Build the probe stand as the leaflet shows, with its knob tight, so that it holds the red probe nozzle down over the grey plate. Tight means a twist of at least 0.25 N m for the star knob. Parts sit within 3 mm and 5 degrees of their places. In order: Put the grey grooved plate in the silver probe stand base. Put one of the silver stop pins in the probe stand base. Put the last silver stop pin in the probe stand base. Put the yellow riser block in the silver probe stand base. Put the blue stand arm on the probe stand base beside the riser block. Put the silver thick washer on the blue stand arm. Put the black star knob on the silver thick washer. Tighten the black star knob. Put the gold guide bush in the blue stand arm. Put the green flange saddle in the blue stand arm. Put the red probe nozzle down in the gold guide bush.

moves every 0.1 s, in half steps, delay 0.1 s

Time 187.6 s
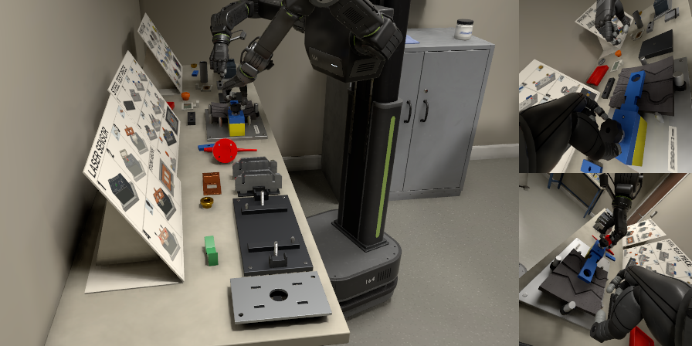C528 R466626678499600501492500400020t513517590i514562592m505537562r492534556l482533550e496577769 L479633622500600501584500446027t513487605i513433605m505462559r492467554l482467548e540535580

Lt498487498i502512498
hold
Lt496488498i503511498
Lt495488498i504511498
Lt494487498i506512498
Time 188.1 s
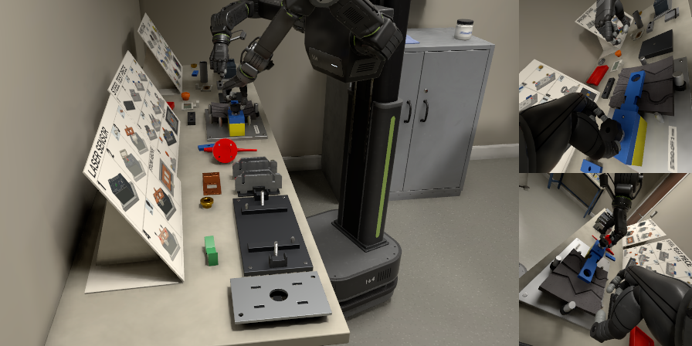C528 R466626678499600501492501400020t513517590i514562592m505537562r492534556l482533550e496577769 L479633622500600501584500446022t513485604i513437605m505462559r492467554l482467548e540535580

Lt494485498i507513498
Lt494484499i506514498
Lt496483499i504514498
Lt498483499i501514498
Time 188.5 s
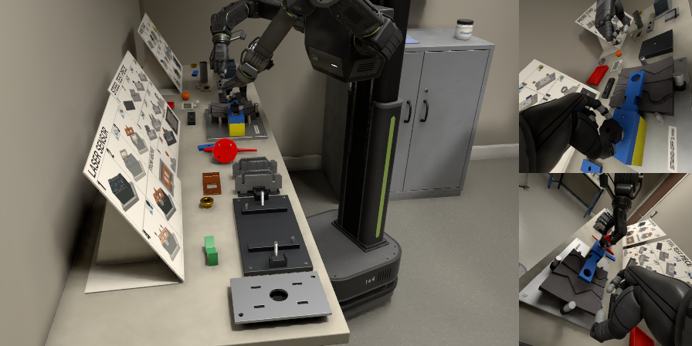C528 R466626678499600501492501400020t513517590i514562592m505537562r492534556l482533550e496577769 L479633622500600501584500446019t503483604i523440605m505462559r492467554l482467548e540535580

Lt495495500i504503500
Lt495498500i504499500
Lt496501499i504497500
Lt499502500i501495500
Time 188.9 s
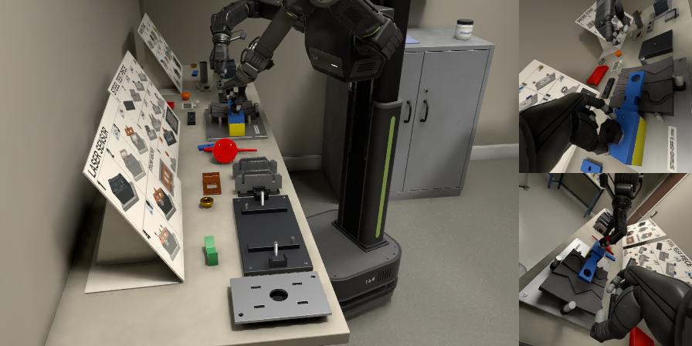C528 R466626678499600501492500400020t513517590i514562592m505537562r492534556l482533550e496577769 L480633622500600501584500446015t495480605i530443605m505462559r492467554l482467548e540535580

Lt507506500i494493500
Lt515508500i485492500
Lt519507500i481494500
Lt515503499i486498499
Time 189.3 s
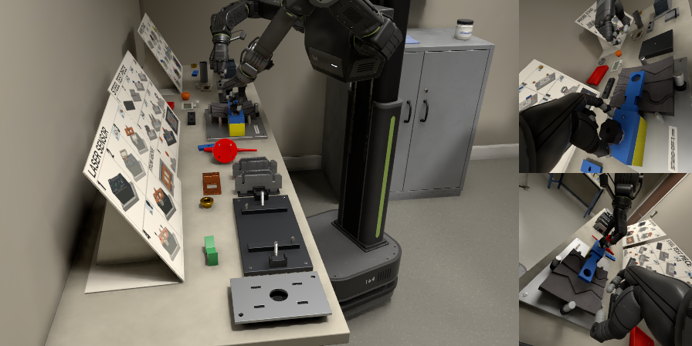C528 R466626678499600501492501400020t513517590i514562592m505537562r492534556l482533550e496577769 L479633622500600501584500446020t497482605i528437606m505462559r492467554l482467548e540535580

Lt508496499i493505499
Lt503489499i499511499
Lt500487498i501513499
Lt498489498i502511498
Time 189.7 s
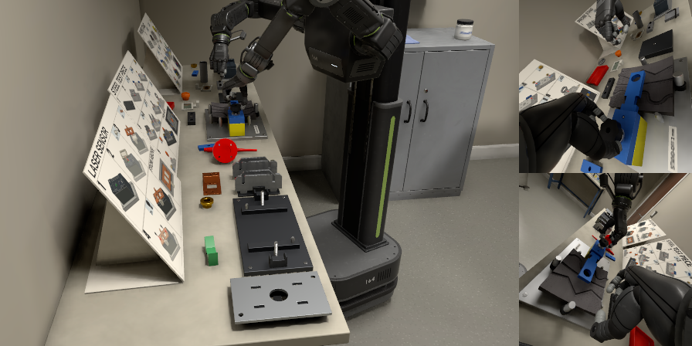C528 R466626678499600501492501400020t513517590i514562592m505537562r492534556l482533550e496577769 L479633622500600501584500446023t514485604i512437605m505462559r492467554l482467548e540535580

Lt496489498i503511498
Lt495489498i504511498
Lt494488498i506511498
Lt493486498i506512498
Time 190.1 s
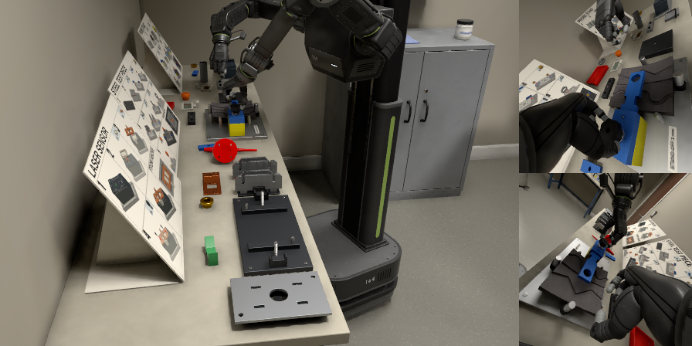C528 R466626678499600501492500400020t513517590i514562592m505537562r492534556l482533550e496577769 L479633622500600501584500446021t511484604i514438605m505462559r492467554l482467548e540535580

Lt494485499i506513498
Lt495484499i505514498
Lt497484499i503514498
Lt499484499
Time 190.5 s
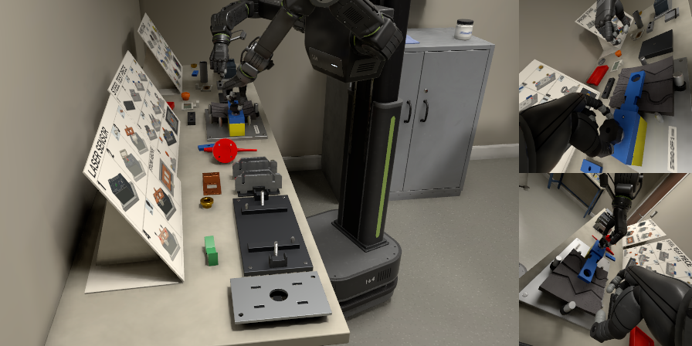C528 R466626678499600501492501400020t513517590i514562592m505537562r492534556l482533550e496577769 L480633622500600501584500446016t500481605i525442606m505462559r492467554l482467548e540535580

Lt496497500i504501500
Lt495501500i504497500
Lt497502500i503496500
Lt503505500i497493500
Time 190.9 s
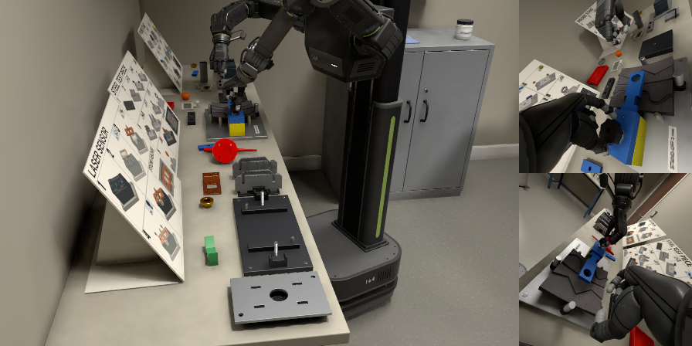C528 R466626678499600501492501400020t513517590i514562592m505537562r492534556l482533550e496577769 L479633622500600501584500446015t494480604i531443606m505462559r492467554l482467548e540535580

Lt512508500i489492500
Lt519508500i483492500
Lt518505500i484496500
Lt511499499i490502499
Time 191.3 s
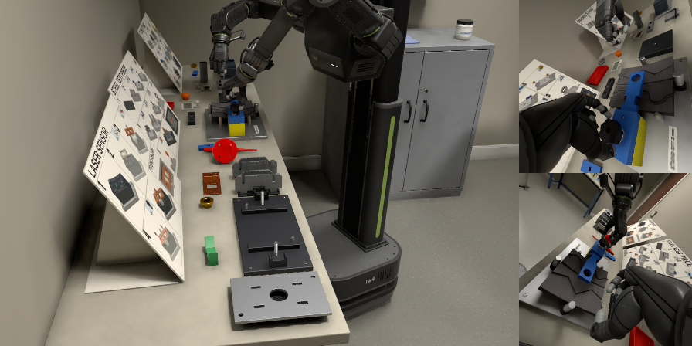C528 R466626678499600501492501400020t513517590i514562592m505537562r492534556l482533550e496577769 L479633622500600501584500446026t507487605i518433606m505462559r492467554l482467548e540535580

Lt504491499i496510499
Lt501487498i501514498
Lt498488498i502512498
Lt497489498
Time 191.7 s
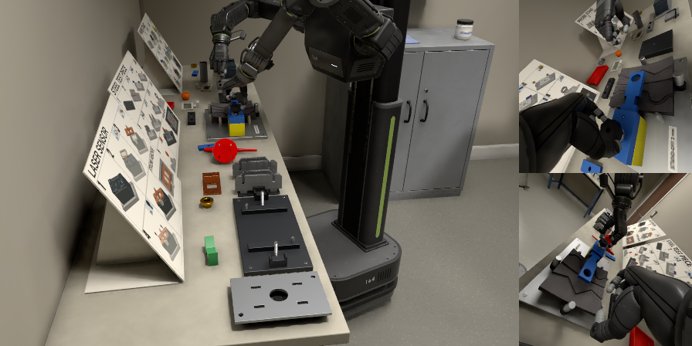C528 R466626678499600501492501400020t513517590i514562592m505537562r492534556l482533550e496577769 L479633622500600501584500446022t514484604i512437605m505462559r492467554l482467548e540535580

Lt496489498i504511498
Lt494488498i505512498
Lt493487498i506512498
Lt494485498i506513497
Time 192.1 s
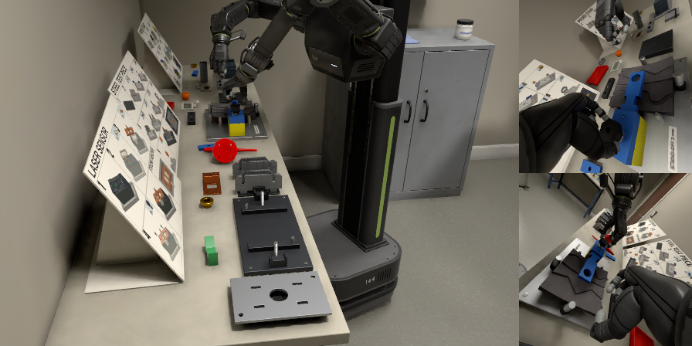C528 R466626678499600501492500400020t513517590i514562592m505537562r492534556l482533550e496577769 L479633622500600501584500446022t511484604i515437605m505462559r492467554l482467548e540535580

Lt495484499i505514498
Lt496484499i503514498
Lt498484499i501514498
Lt495496500i504503500
